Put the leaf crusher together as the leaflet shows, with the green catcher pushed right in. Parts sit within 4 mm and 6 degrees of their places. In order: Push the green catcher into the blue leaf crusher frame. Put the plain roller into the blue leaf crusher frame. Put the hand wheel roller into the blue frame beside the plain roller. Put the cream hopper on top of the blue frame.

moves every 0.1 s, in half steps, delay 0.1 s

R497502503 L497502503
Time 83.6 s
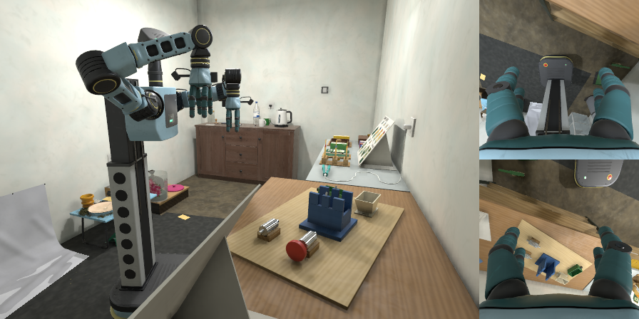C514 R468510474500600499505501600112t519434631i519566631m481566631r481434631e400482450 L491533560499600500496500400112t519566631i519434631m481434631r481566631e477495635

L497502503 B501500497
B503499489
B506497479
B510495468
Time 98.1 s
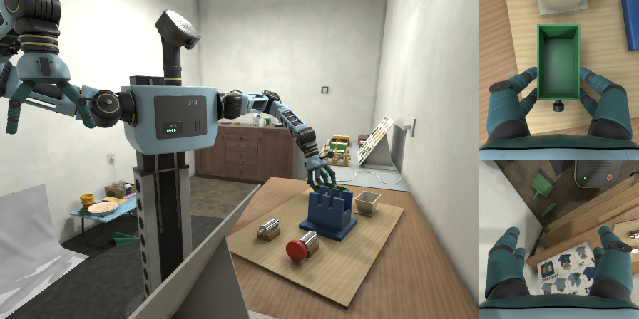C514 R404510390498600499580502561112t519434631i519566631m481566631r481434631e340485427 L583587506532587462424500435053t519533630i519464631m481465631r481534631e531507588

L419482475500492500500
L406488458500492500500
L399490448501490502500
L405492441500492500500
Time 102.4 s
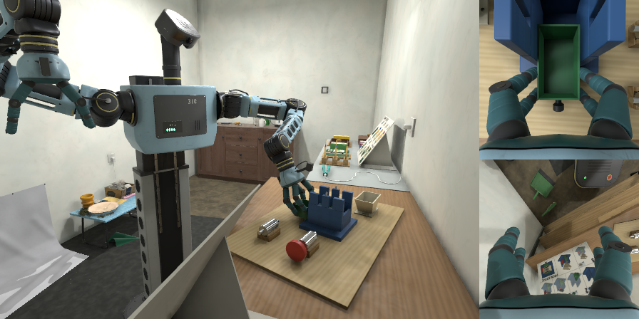C514 R403510391499600499580502561112t519434631i519566631m481566631r481434631e340485427 L552587460538587468436500424052t519533630i519465631m481465631r481534631e554515545

hold
hold
hold
hold
Lt500486498i500524495m500524495r500477495
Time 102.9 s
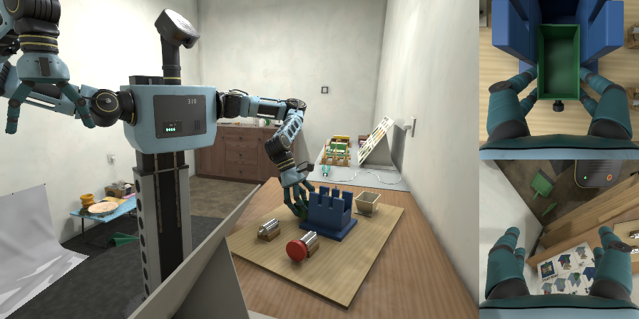C514 R403510391499600499580502561112t519434631i519566631m481566631r481434631e340485427 L552587460538586467435500424052t519533630i519465631m481465631r481534631e554516545

Lt500495499i500508499m500508499r500492499
Lt500501500i500499500m500499500r500501500
Lt500503500i500497500m500497500r500503500
Lt500505500i500495500m500495500r500505500
L497504499t500510500i500491500m500491500r500510500
Li500493500m500493500
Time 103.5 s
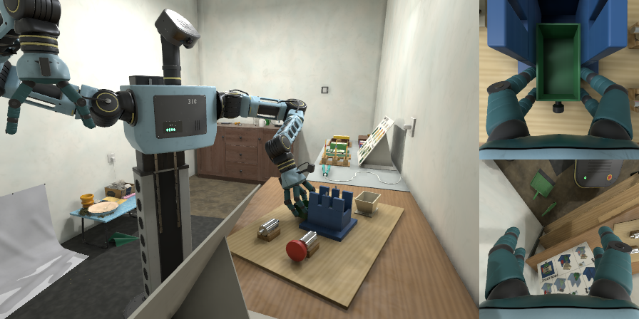C514 R404510390498600499580502561112t519434631i519566631m481566631r481434631e340485427 L552588459538587467435500424059t519537630i519461631m481461631r481537631e554516545

Lt500505500i500496500m500496500r500506500
Lr500502500
Li500501500m500501500
Lt500500501
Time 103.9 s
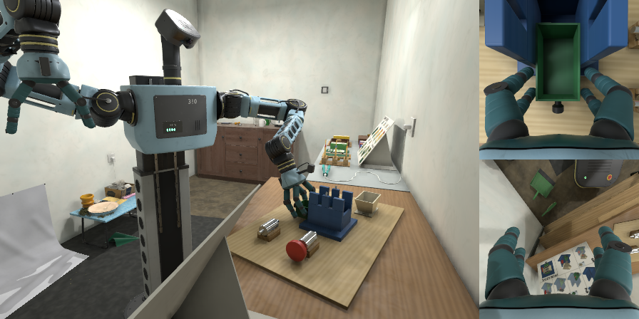C514 R404510390499600499580502561112t519434631i519566631m481566631r481434631e340485427 L552588459538587467435500424073t519544630i519455631m481455631r481544631e554516544

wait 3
L491500506
L487500512
L479500517
L471500525
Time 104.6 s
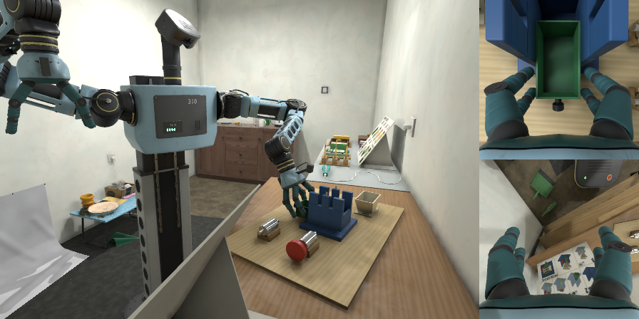C514 R404510390498600499580502561112t519434631i519566631m481566631r481434631e340485427 L551588460538587467435500424072t519544631i519456631m481456631r481544631e554516545

L464500529
L463500532
L463500530e498496512
L466500527
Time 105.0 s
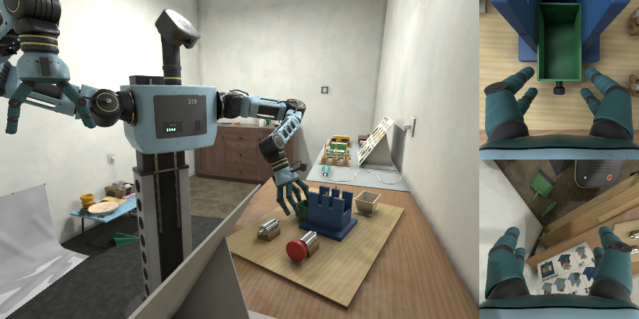C514 R404510390498600499580502561112t519434631i519566631m481566631r481434631e340485427 L547588465538586467435500424072t519544631i519456631m481456631r481544631e554516548

L473502519
L480502515503500501500
hold
hold
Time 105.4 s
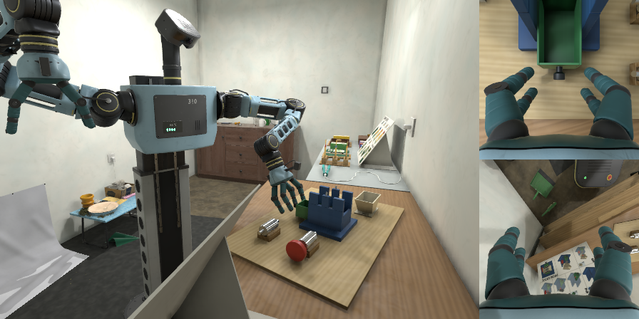C514 R404510390498600499580502561112t519434631i519566631m481566631r481434631e340485427 L543588467538587467435500424072t519544631i519456631m481456631r481544631e554516549

L494500502500500500500
hold
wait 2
Lt500495500i500506500m500506500r500494500
Lt500489500i500512500m500512500r500488500
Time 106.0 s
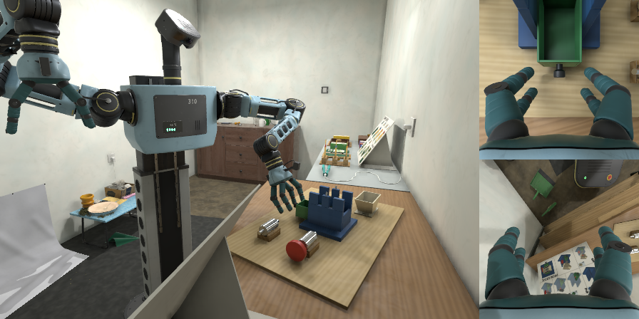C514 R404510390498600499580502561112t519434631i519566631m481566631r481434631e340485427 L543588468538587468435500424072t519544631i519456631m481456631r481544631e554516549

Lt500489500i500512500m500512500r500488500
Lt500489500i500512500m500512500r500488500
Lt500488500i500512500m500512500r500488500
Lt500488500i500512500m500512500r500488500
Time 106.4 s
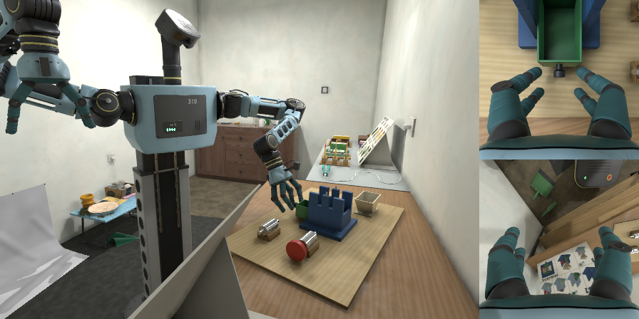C514 R404510390498600499580502561112t519434631i519566631m481566631r481434631e340485427 L543588468538587468435500424046t519531631i519469631m481469631r481531631e554516549

Lt500496499i500505499m500505499r500495499
Lt500490497i500514496m500514496r500486496
Lt500496499i500504499m500504499r500496499
Lt500489497i500514496m500514496r500486496
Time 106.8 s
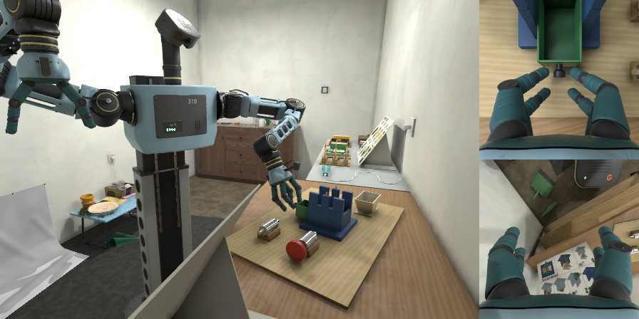C514 R404510390498600499580502561112t519434631i519566631m481566631r481434631e340485427 L543588468538587468435500424024t519520630i519481629m481481630r481520629e554516549

Lt500499501i500501501m500502501r500499501
Lt500493498i500511497m500511497r500489497
Lt500506502i500493503m500493503r500507503
hold
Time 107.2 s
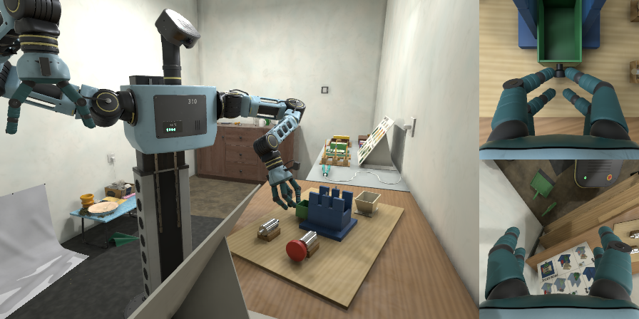C514 R404510390498600499580502561112t519434631i519566631m481566631r481434631e340485427 L543588468538587468435500424011t519515629i519487629m481489628r481512628e554516549

Lt500507502i500490503
L499500498t500502501i500495501
L502500495i500499500
L507500491
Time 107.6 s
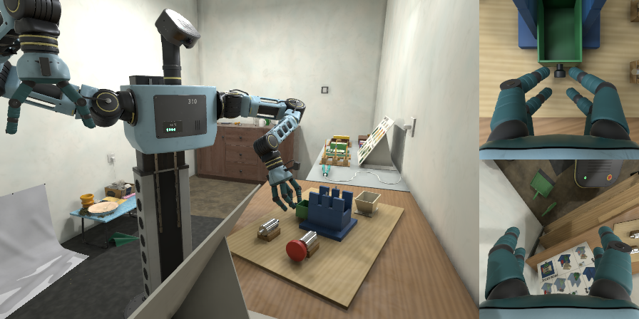C514 R404510390498600499580502561112t519434631i519566631m481566631r481434631e340485427 L543588468538587468435500424026t519521631i519479631m481480631r481520631e554516549

L511500489
L514500488
L514500488
L516500487
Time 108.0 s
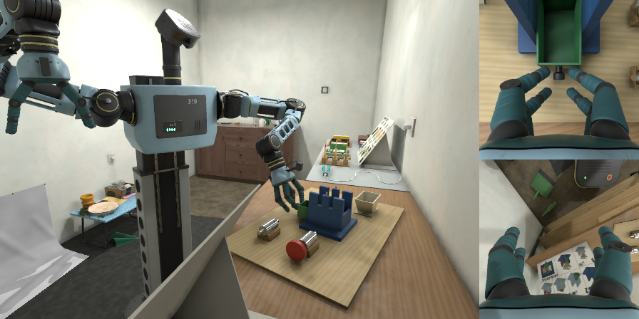C514 R404510390498600499580502561112t519434631i519566631m481566631r481434631e340485427 L545588466538587468435500424025t519521631i519479631m481480631r481520631e554516548

L516500485
L515500483
L515500483
L516500485
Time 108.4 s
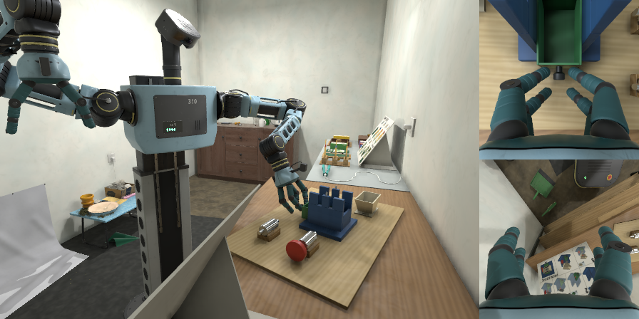C514 R404510390498600499580502561112t519434631i519566631m481566631r481434631e340485427 L548588464538587468435500424025t519521631i519479631m481480631r481520631e554515547

L514500486
L513500488
L508500488
L507500491
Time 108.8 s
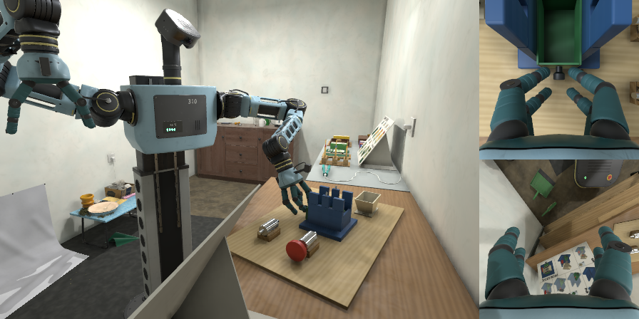C514 R404510390498600499580502561112t519434631i519566631m481566631r481434631e340485427 L550588461538587468435500424025t519521631i519479631m481480631r481520631e554515546

L505500491
hold
hold
hold
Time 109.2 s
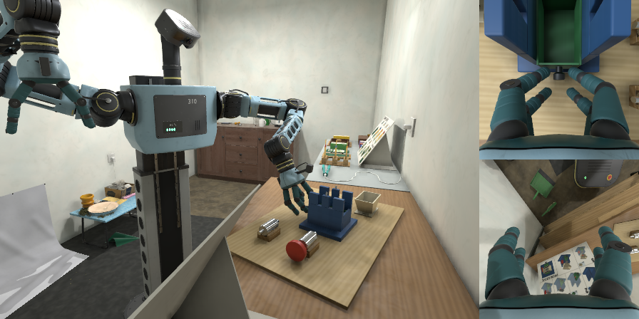C514 R403510391499600499580502561112t519434631i519566631m481566631r481434631e340485427 L551588460538587468435500424025t519521631i519479631m481480631r481520631e554515545

hold
hold
L501498497
hold
Lt500500499
L501500497
hold
Li500500501
Lt500500501
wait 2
L489490509t500506500i500494500m500493500r500506500
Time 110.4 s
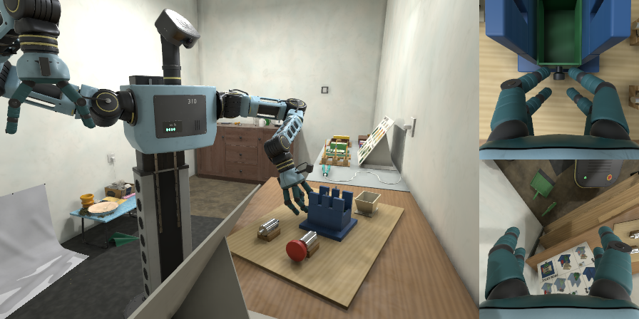C514 R403510391499600499580502561112t519434631i519566631m481566631r481434631e340485427 L551588460538587468435500424025t518521631i519480631m481480631r481520631e554515545

L473480519t500513500i500484500m500486500r500513500
L462472528500498500500i500483500
L456468529499492503500i500490500
L461468520500482506500i500497500
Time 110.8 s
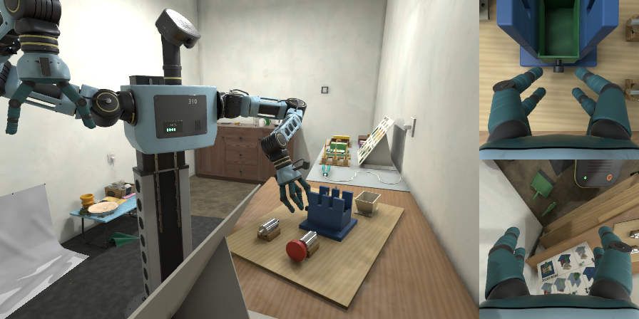C514 R404510390498600499580502561112t519434631i519566631m481566631r481434631e340485427 L548585463538587468435500424049t518532631i519466632m481469631r481531631e554515547

L469470508500472511500i500501500
L476472495501466513500
L478472487500462515500
L478474483500460515500e505490455
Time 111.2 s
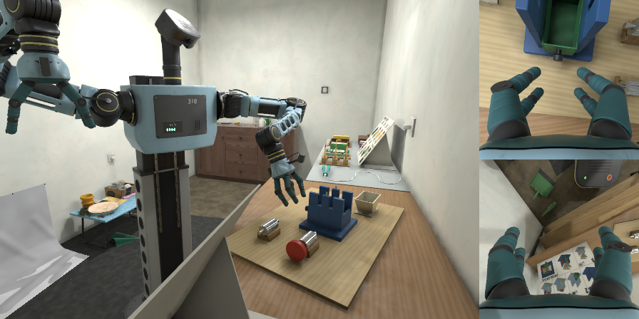C514 R404510390498600499580502561112t519434631i519566631m481566631r481434631e340485427 L544581465537588472445497417052t518533631i519466632m481467631r481533631e554514546

L477476479500460515500
L474478478499460513500
L471480475499460513500
L470480473497460514500
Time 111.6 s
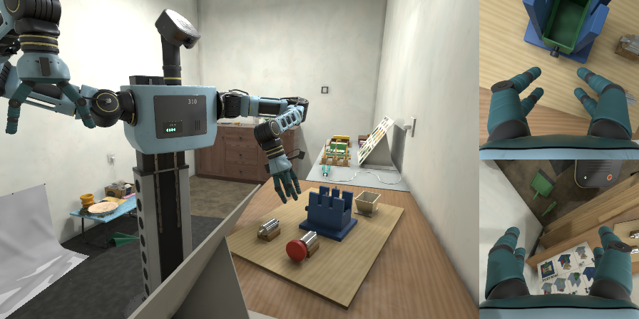C514 R404510390498600499580502561112t519434631i519566631m481566631r481434631e340485427 L540577461535592480467492406051t518533631i519466632m481466631r481533631e555513538

L469482472498460516500
L468486470498460516500
L468490468500460515500
L468492468500460515500
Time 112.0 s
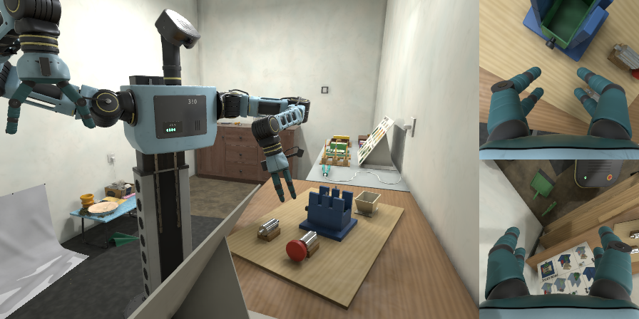C514 R404510390498600499580502561112t519434631i519566631m481566631r481434631e340485427 L535574457531594486489489401051t518533631i519466632m481466631r481533631e555513530

L465492467499462513500
L468494468497462514500
L470496469497462514500
L473498470498460516500
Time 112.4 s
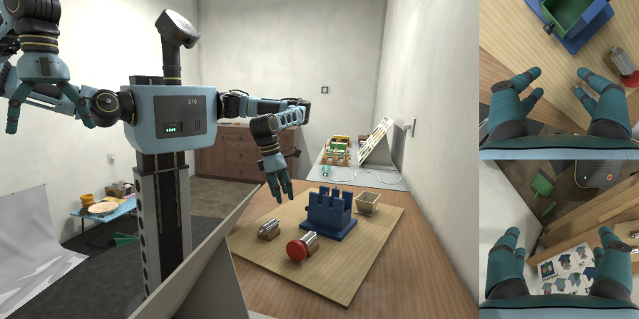C514 R404510390498600499580502561112t519434631i519566631m481566631r481434631e340485427 L531573452526596492508489401051t518533631i519466632m481466631r481533631e554514522

L475498471498460516500
L476498467498460516500
L477500464497460514500
L476500462499460513500
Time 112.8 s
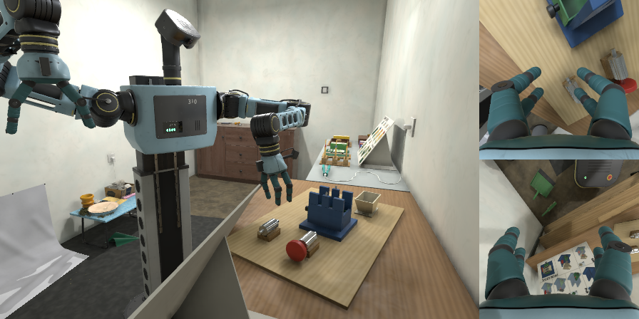C514 R404510390498600499580502561112t519434631i519566631m481566631r481434631e340485427 L527573447518598496533490406051t518533631i519466632m481466631r481533631e552515516

L476500462499460513500
L476500462498462516500
L478500461497462514500
L479500459497460514500
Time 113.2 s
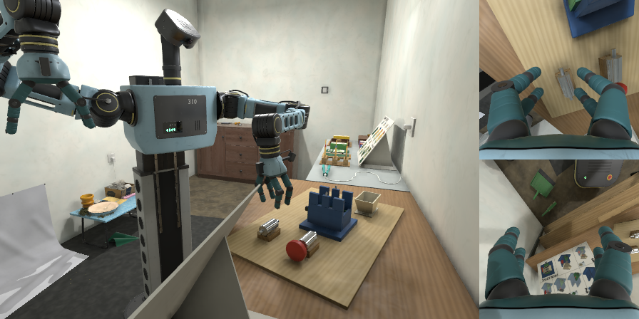C514 R404510390498600499580502561112t519434631i519566631m481566631r481434631e340485427 L523573440511599499553493415051t518533631i519466632m481466631r481533631e550517510

L480500461497460514500
L481500463497464514500
L482500466498468512500
L485502474499476509500
